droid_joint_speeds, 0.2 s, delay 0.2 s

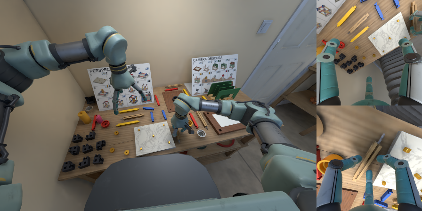R joints 67 38 -83 113 -145 110 134, 430 -158 31, 0 0 -100, 9 100 0, 42, tips 0 -29 147, 25 14 146, -25 14 146. L joints 104 27 -91 99 -115 114 -55, 485 100 262, 0 0 -100, 0 -100 0, 142, tips 0 82 147, 71 -41 147, -71 -41 147. Torso joints 330. Base. Head -6 46. Camera 107 -9 605, 69 -7 -72, -10 -100 0

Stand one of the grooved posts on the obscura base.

[-0.02, 0.01, 0.00, 0.00, -0.01, -0.01, 0.00, 0.70, 0.000, 0.000, 0.000, 0.000, 0.000, 0.000, 0.000, 0.000, 0.000, 0.00, 0.00, 0.00, 0.00, 0.00, 0.00, 0.00, 0.00, 0.000, 0.000, 0.000, 0.000, 0.000, 0.000, 0.000, 0.000, 0.000, 0.000, 0.000, 0.000, 0.00, 0.00, 0.00]
